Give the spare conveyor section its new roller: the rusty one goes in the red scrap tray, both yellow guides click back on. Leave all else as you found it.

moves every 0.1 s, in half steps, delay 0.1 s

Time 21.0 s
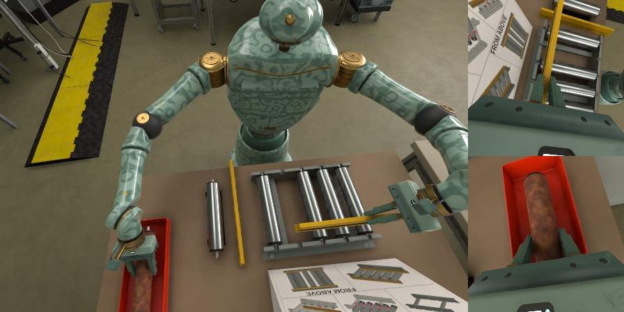C559 R427688256507580440401501489050e427634361 L586645287442581493489501599012e645625354

hold
R499502503
hold
hold
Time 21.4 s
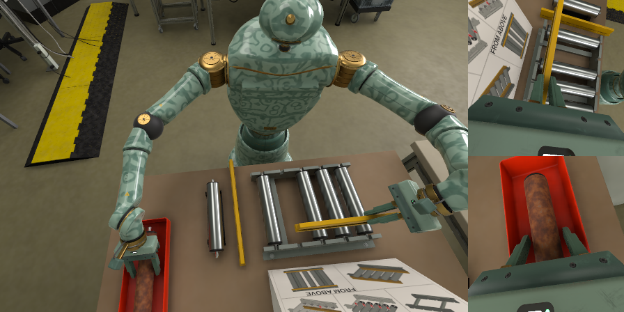C559 R427689256507579440401500489065e427635361 L586645287442581493489501599012e645625354

hold
hold
hold
hold
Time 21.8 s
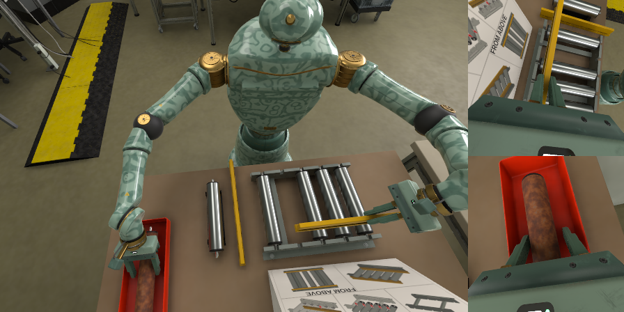C559 R427689256507579440401500489065e427635361 L586645287442581493489501599012e645625354

hold
R501480504
R501460512
R502438521
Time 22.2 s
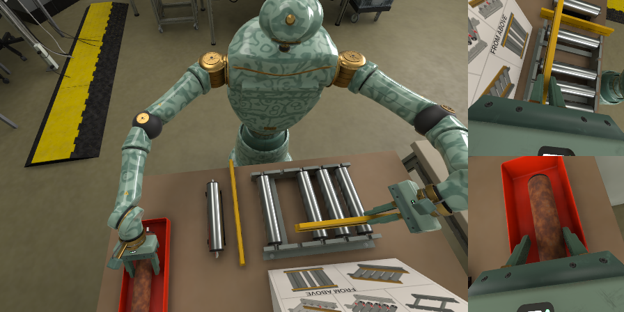C559 R427685257507579440401500489065e425632362 L586645287442581493489501599012e645625354

R508424530
R529432543
R550450556502500499503
R566474562
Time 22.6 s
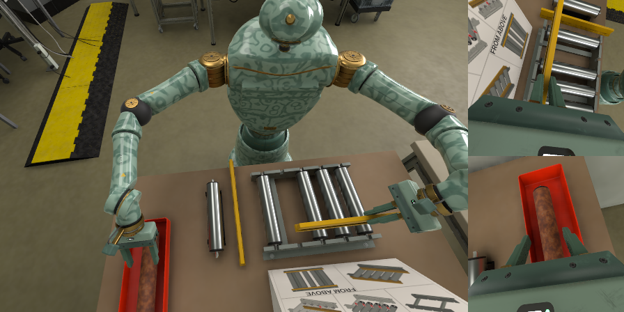C559 R433671266507579440401500489068e417624371 L586645287442581493489501599012e645625354

R578488566
R581496566
R581496566503498498500e487484521
R580496564
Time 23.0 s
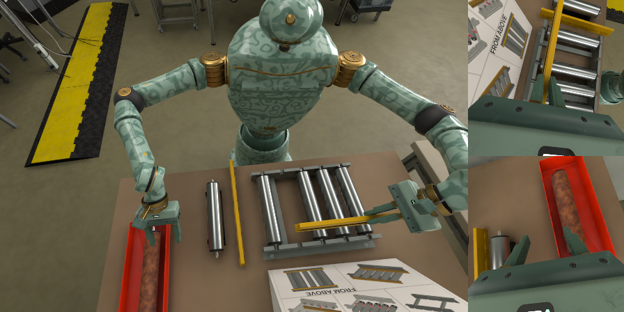C559 R448669278507580440401500489068e413623376 L586645287442581493489501599012e645625354

R581496566504500499503
R581496566
R581496566
R577498564
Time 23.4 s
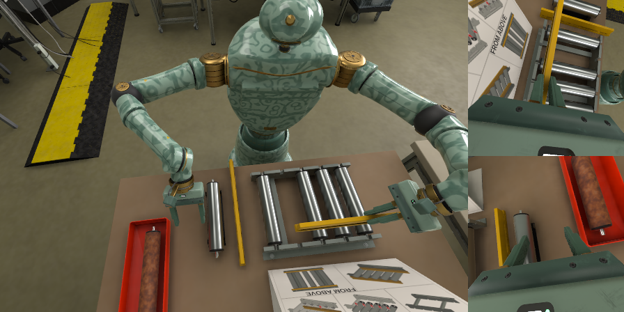C559 R465669293506581441401500489071e412620379 L586645287442581493489501599012e645625354

R569500555
R553510539
R536520524502500499500
R518526509
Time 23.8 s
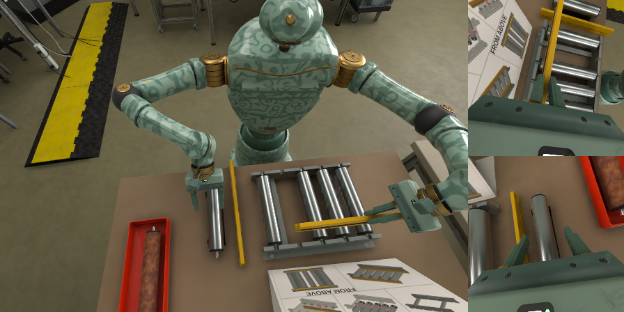C559 R478671304506581441401500489071e414620375 L586645287442581493489501599012e645625354

R506524501
R501514497
hold
hold
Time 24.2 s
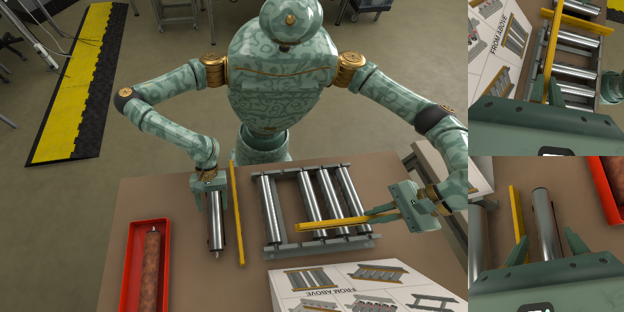C559 R479674303507581442401501489071e415621374 L586645287442581493489501599012e645625354

hold
R501516497e504502495
R500534493e506508491
R500546490
R499552488
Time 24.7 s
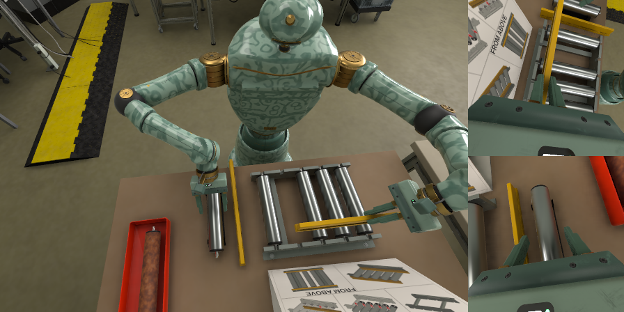C559 R479679302507581442401501489071e416623373 L586645287442581493489501599012e645625354

R500544490
R501528494
R502512499
hold
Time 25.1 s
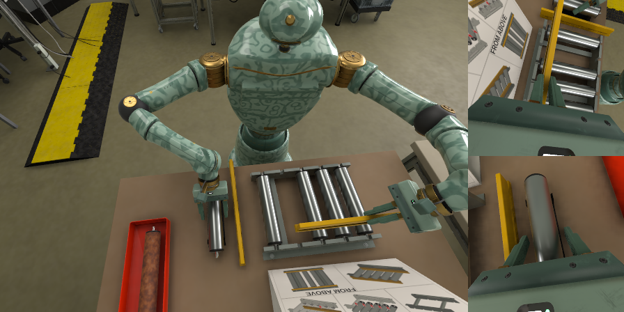C559 R479688300507581442401501489071e417627371 L586645287442581493489501599012e645625354

hold
R498498501502500499460
R498498501502500499460
R500498500500500500460
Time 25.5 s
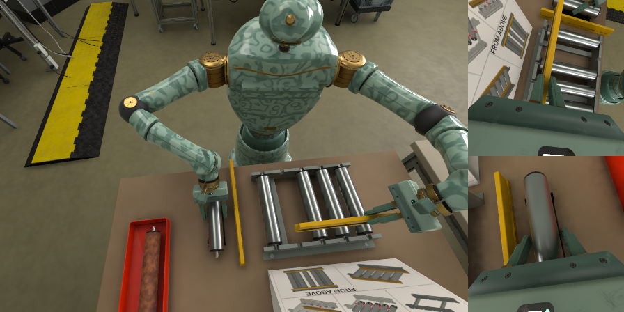C559 R480688300507582443401501489050e417627371 L586645287442581493489501599012e645625354

R500500500498500501490
R500500500498500501490
R498500501500500500490
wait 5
R500482500
R501462502
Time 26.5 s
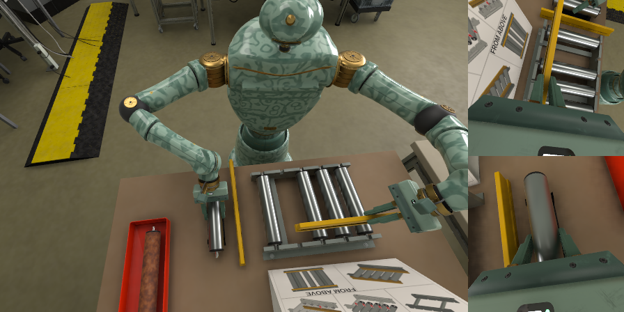C559 R479688300507582443401501489050e417626371 L586645287442581493489501599012e645625354

R503436501
R507420503
R524424503e510460493
R544440504e523464477
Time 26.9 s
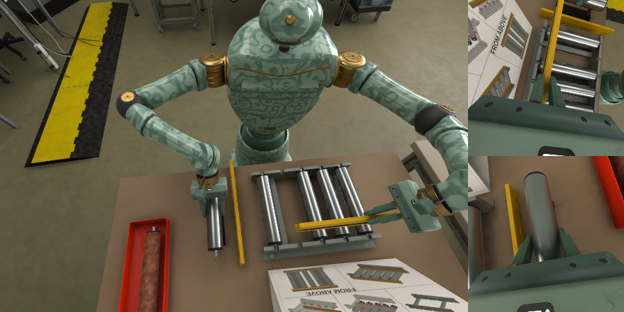C559 R480675300507582443401501489050e417620371 L586645287442581493489501599012e645625354

R572462507e540474459
R593482509e558482444
R603490510e572480439
R603494513
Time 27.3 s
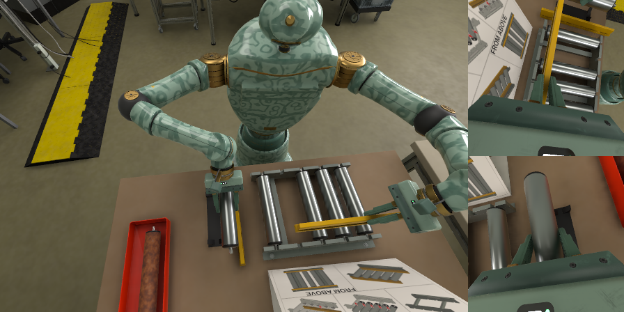C559 R497668302507582443401501490050e429615360 L586645287442581493489501599012e645625354

R603494513
R603496513
R603496513
R603494513
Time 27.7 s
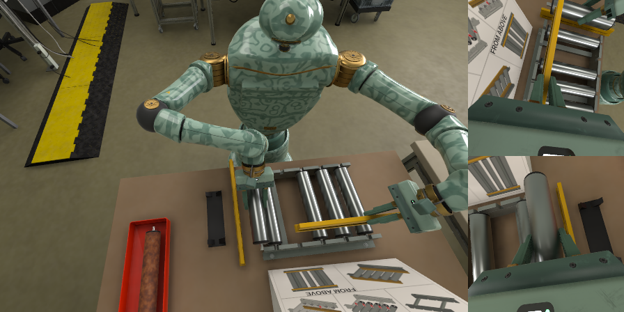C559 R517668304506582443401501490050e443613351 L586645287442581493489501599012e645625354

R598494513
R590496512
R572506510
R549516508
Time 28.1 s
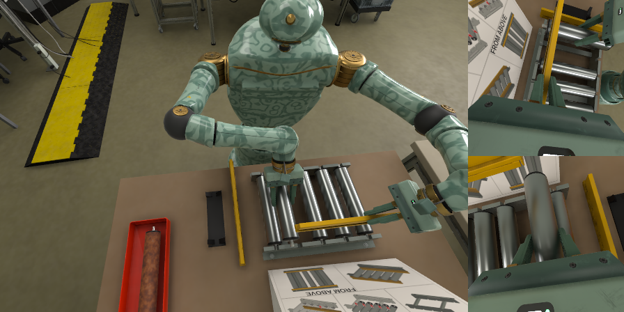C559 R541669307506582443401501489050e467613344 L586645287442581493489501599012e645625354

R525520505
R507520503
R498512504
hold
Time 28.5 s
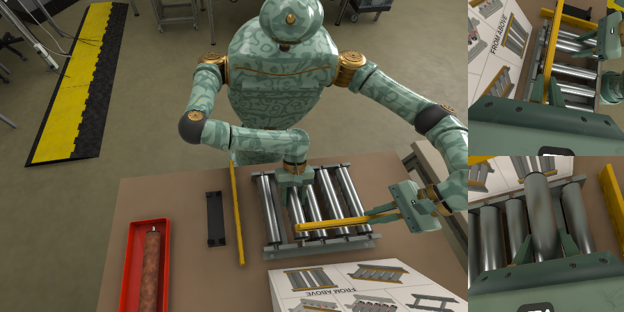C559 R545674307507582443401501489050e470616343 L586645287442581493489501599012e645625354

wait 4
R498496501
hold
hold
hold
R499512503e504500499
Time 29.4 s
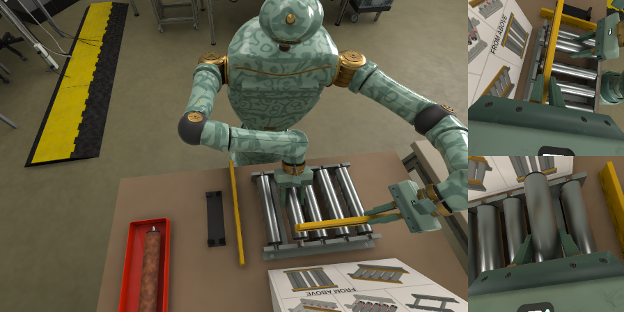C559 R545674307507582443401501489050e470616343 L586645287442581493489501599012e645625354

R497526502
R498532501
R499534503
R501528504498500501500
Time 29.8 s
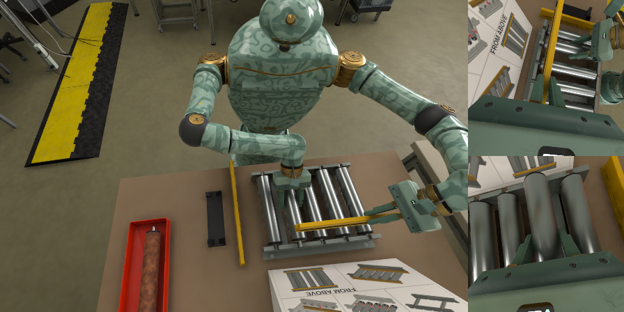C559 R545680307507582443401501489050e470618343 L586645287442581493489501599012e645625354

R501520504
R499510503
hold
hold
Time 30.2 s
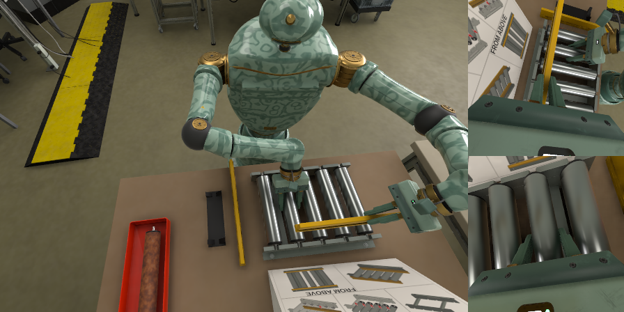C559 R545685307507581442401500489050e471621342 L586645287442581493489501599012e645625354

hold
R498502501500500500511
hold
hold
hold
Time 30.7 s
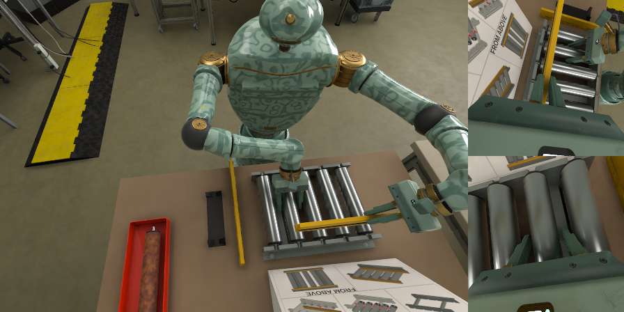C559 R545685307507582443401500489061e471622342 L586645287442581493489501599012e645625354

R501488504
R500474507
R495454511
R484434516
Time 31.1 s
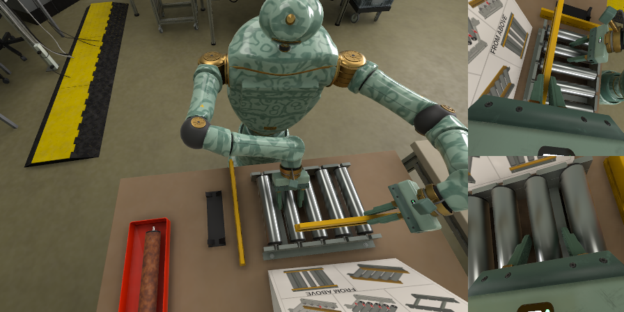C559 R544680308507581442401500489061e470618343 L586645287442581493489501599012e645625354

R462436519500500500494
R436456519
R416480518503500501490
R405492516
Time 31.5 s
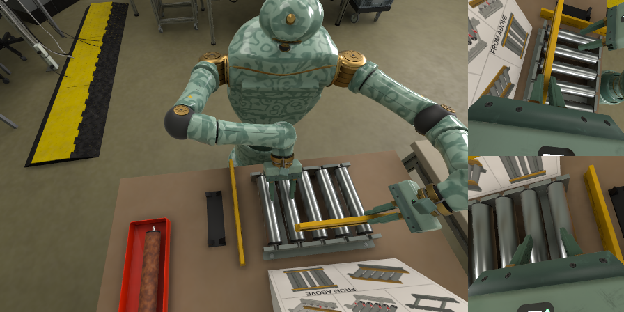C559 R532670312507582443401501489051e457612347 L586645287442581493489501599012e645625354

R400498517500502500495
R400500517500502500500
R402500516503500501496
R408500514
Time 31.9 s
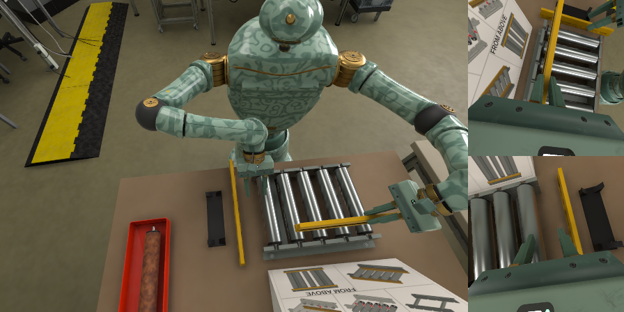C559 R513670315507582443401501489042e440612353 L586645287442581493489501599012e645625354

R423506511e435504551
R446518505
R468524500
R488526496
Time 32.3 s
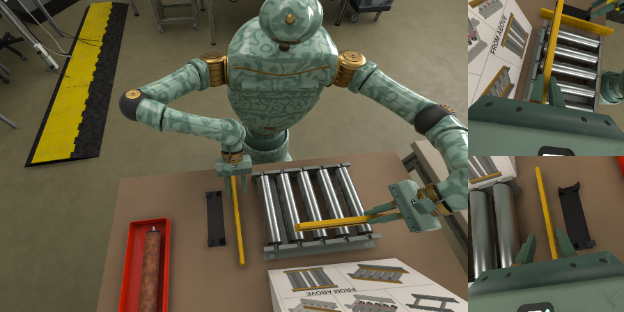C559 R497673316507582443401501489042e424615364 L586645287442581493489501599012e645625354

R498520497
hold
R501500502
hold
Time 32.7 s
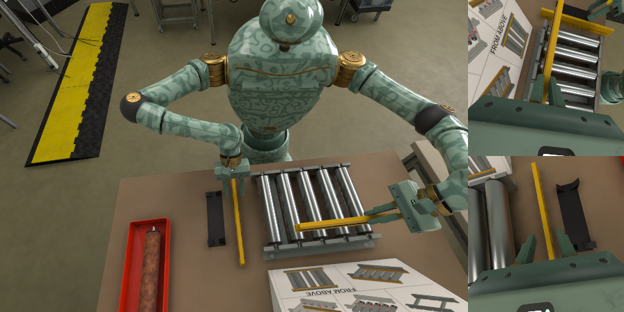C559 R497676315507582443401501489042e424617364 L586645287442581493489501599012e645625354

hold
R503512493
R503528483
R503540479
R503546479
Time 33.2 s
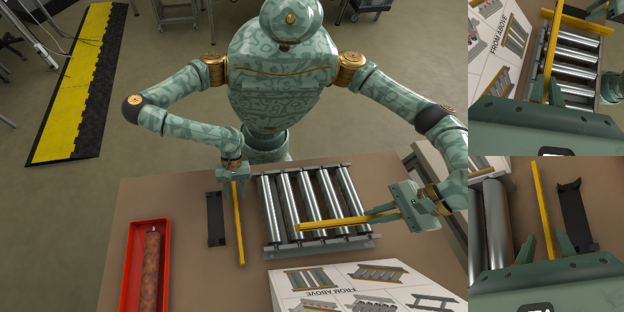C559 R498680313507582444401501489042e426620362 L586645287442581493489501599012e645625354

R503540483
R500526490
R499510496
hold
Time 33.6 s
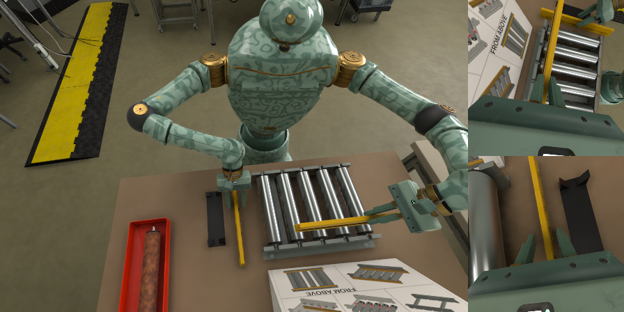C559 R498688309507582444401501489042e427624360 L586645287442581493489501599012e645625354

hold
R499498503500500500460
hold
hold
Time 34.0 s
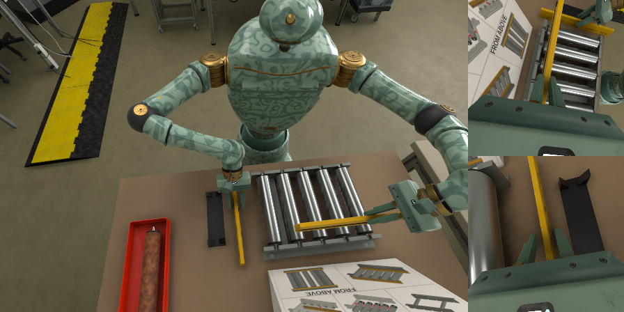C559 R498688309507582444401501489011e427624361 L586645287442581493489501599012e645625354

hold
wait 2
R500480500
R501462502
R502454503
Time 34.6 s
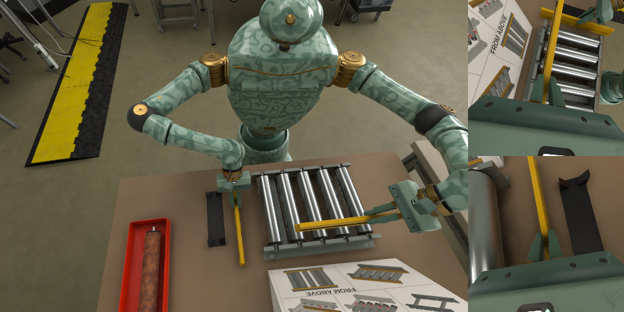C559 R498685309507582444401501489011e427622361 L586645287442581493489501599012e645625354

R505450504498496501500e499468506
R513438505500490500500e502460506
R523426513500486500500
R537434519500476500500
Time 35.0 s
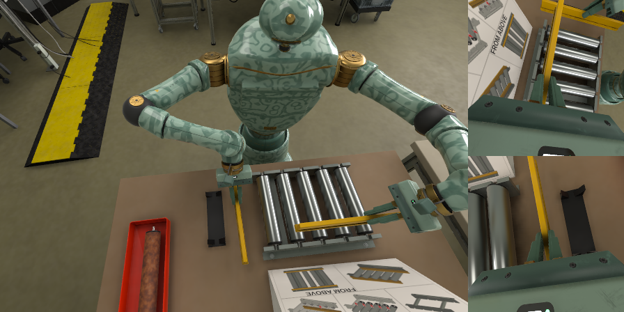C559 R500673310509582444401501484011e427614362 L586645287442581493489501599012e645625354

R549452522500468500500
R554472526500466500500
R557486527499464498500
R555494528499462498500
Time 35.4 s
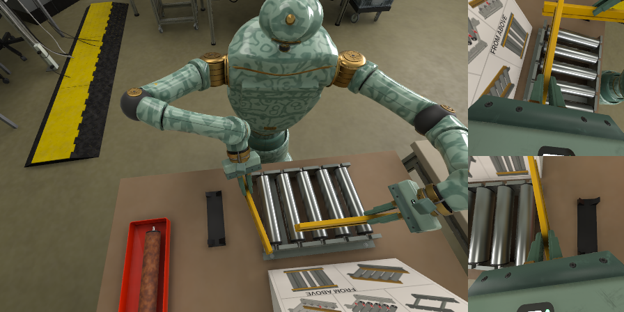C559 R511664316522582448408500461011e429612361 L586645287442581493489501599012e645625354

R552496527500462500500
R552494527500462500500
R552496527502464499500
R552496527502464499500
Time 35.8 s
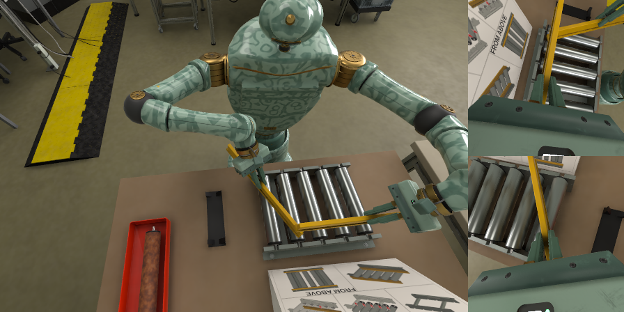C559 R521663321534582455421500439011e431612359 L586645287442581493489501599012e645625354

R551494529499462498500e518498488
R550494527499462498500
R551494529500464500500
R549496530500464500500
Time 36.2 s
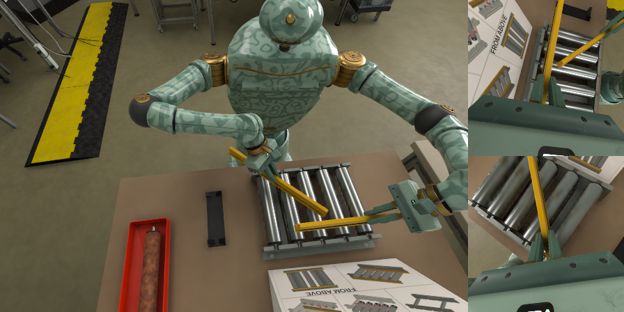C559 R534663328547583469444500417011e437612355 L586645287442581493489501599012e645625354

R548496528499464498500 L498498501
R549496530500462500500 L485500496
R549494530500462500500 L469506487
R548494528500464500500 L447516475
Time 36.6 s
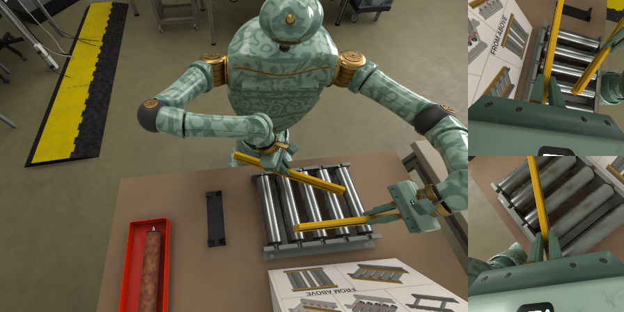C559 R544662334553583482467500406011e442613352 L585645286442581493489501599012e644625353

R549496530499464498500 L428524469
R549496530501466497500 L428542469
R546496529502466499500 L439560474
R537506523500472500500 L462568482
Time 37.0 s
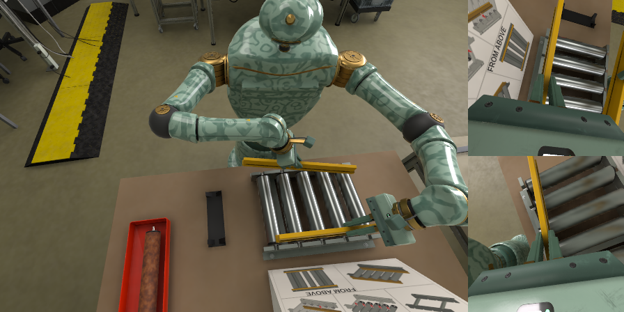C559 R556661341557582499498501400011e454615347 L569653279442581494490500599012e630629345

R528516517500480500500 L482566491
R515524512500490500500 L493550497498500501500
R503526505 L498530501
R499516503 L499512503e501516502
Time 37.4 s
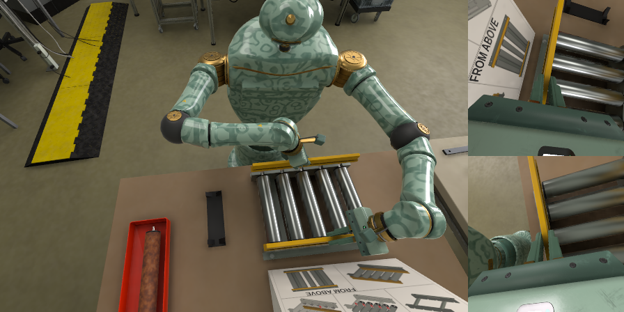C559 R561666344556583507511501401011e458618345 L566666277441581493489501599012e629635345

hold
hold
hold
R498508501 L501508502
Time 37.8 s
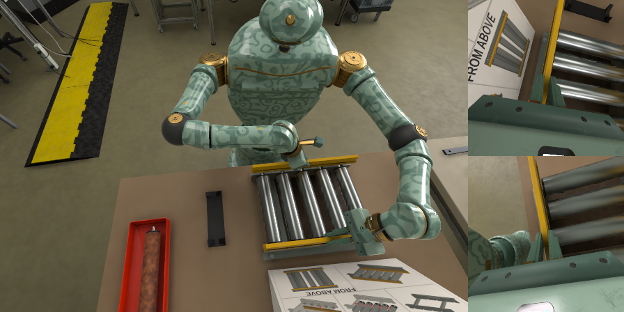C559 R561667344556583507511501401011e458619345 L566667277442581493489501599012e629636345

R498520501499500498500 L501520502
R498524501 L503526501
R499524503 L501524502
R499520503 L501520502
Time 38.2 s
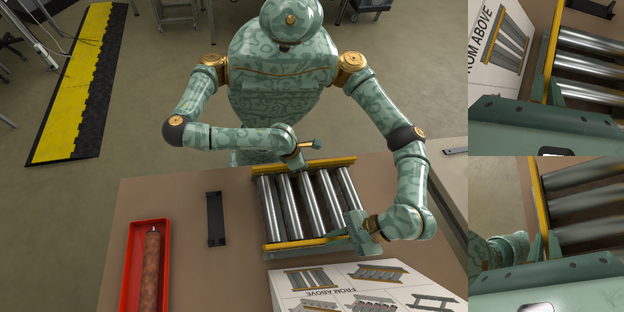C559 R561672344557582506511500401011e457622345 L566672277442581493489501599012e629639346

R500516500e500502500 L500514500
R500508500 L498508501
hold
hold
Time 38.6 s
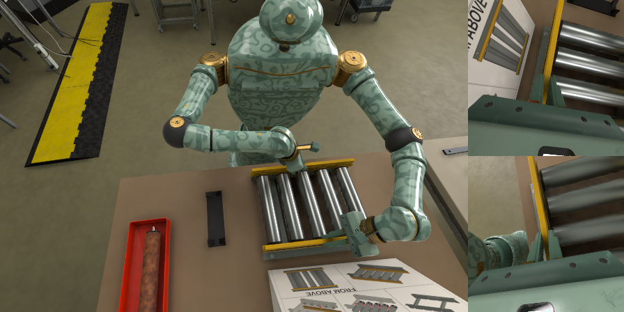C559 R561674344557582506511500401011e458622345 L566674277441581493489501599012e629640346

L501508502
L501514502
L501520502
R500504500 L501524502
R500508500
R498514501
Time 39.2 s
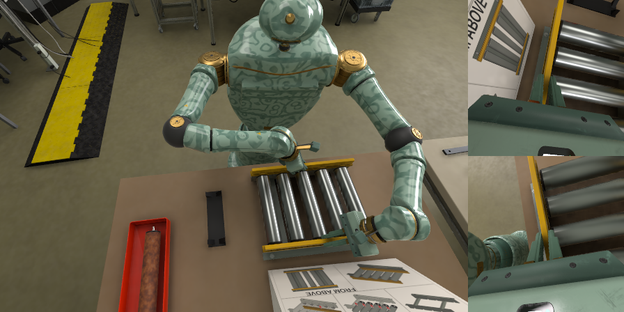C559 R561674344557582506511500401011e458622345 L566675277441580492489502599012e629640346

R498520501 L501514502
R498524501 L501506502
R498524501 L501500502
R498522501502500503500 L501496502
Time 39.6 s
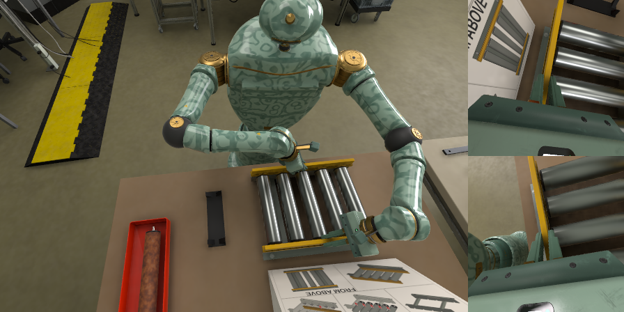C559 R561674344558581506511500401012e457623345 L566675277441580492489502599012e629640346

R498508501 L501494502
R498496501 L501492502
R498492501
hold
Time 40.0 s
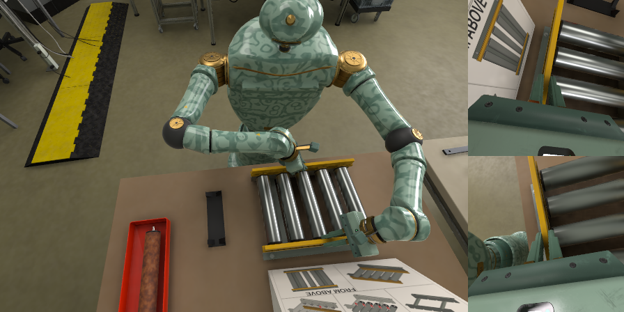C559 R561674344558581507511501401011e457623345 L566675277441580493489501599012e629640346

hold
R498492501499500503515 L501492502499500498515
hold
hold
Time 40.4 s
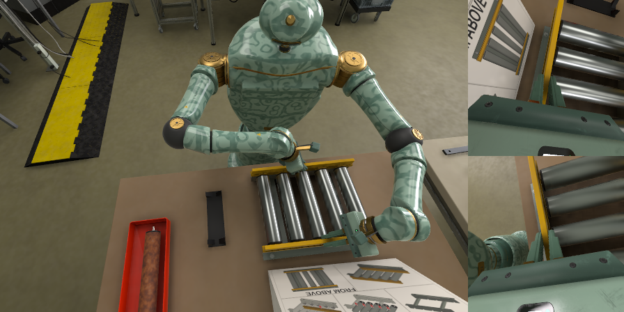C559 R561673344557582507511500401026e457622345 L566674277441580492489502599025e629640346

R499502503
R496494501500500500507 L504496502502500499507
R487480502 L512480504
R474458501500500500518 L525458505500500500518
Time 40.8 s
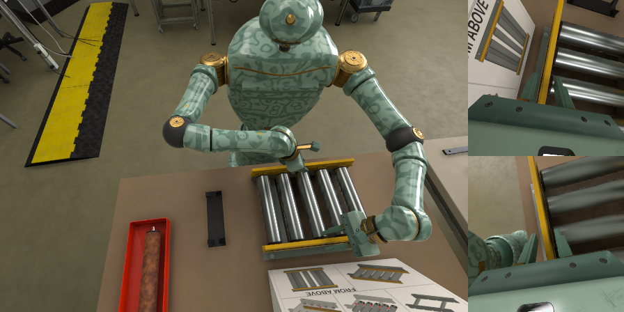C559 R560672344557582507511501401033e456621345 L566673277442581493489501599034e630638346

R462436497 L541436506
R456428496501500497514 L545428506500500500514
R458432499 L541432506
R466446499500500500505 L532446505500500500505
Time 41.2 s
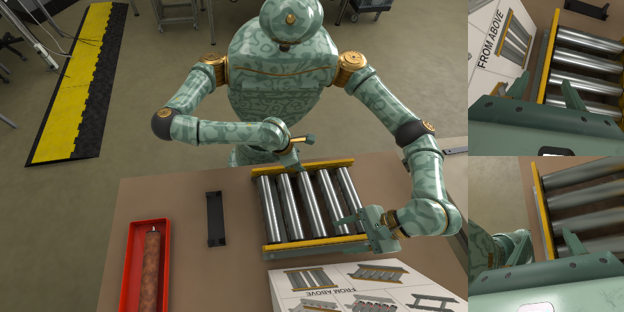C559 R553661343557582506511500401065e449616348 L574661278442581493489501599066e634632347

R478464500 L524462503
R488478501 L514480503
L504494502
L500498500
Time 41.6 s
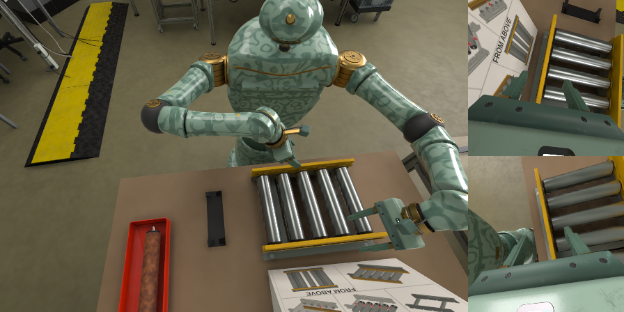C559 R547652343557582506511500401070e444612351 L579652279441581493489501599071e636628348

L500498500
hold
hold
hold
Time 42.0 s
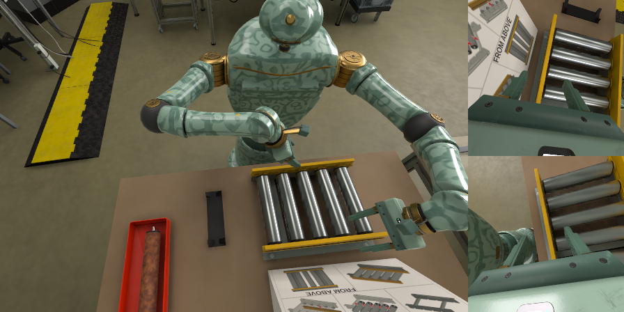C559 R547652343557582506511500401070e444612351 L579652279441581493489501599071e636627348

hold
hold
hold
hold
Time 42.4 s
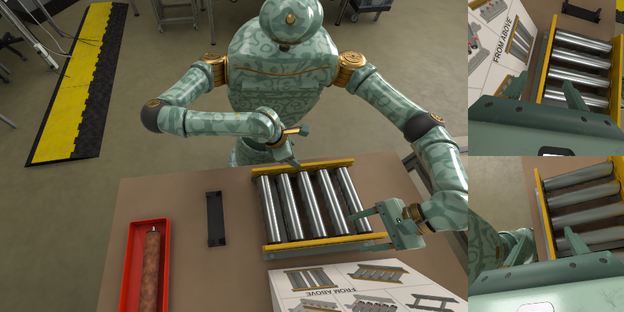C559 R547652343557582506511500401070e444612351 L579652279441581493489501599071e636627348

hold
hold
hold
hold
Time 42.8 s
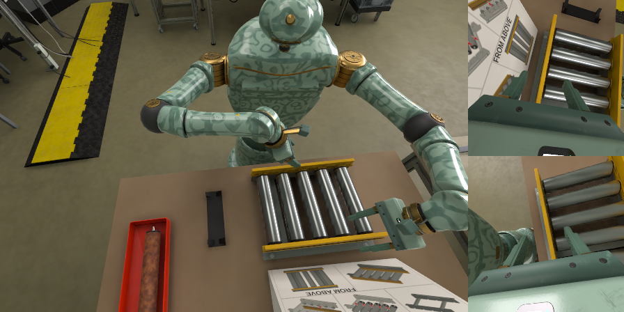C559 R547652343557582506511500401070e444612351 L579652279441581493489501599071e636627348

done
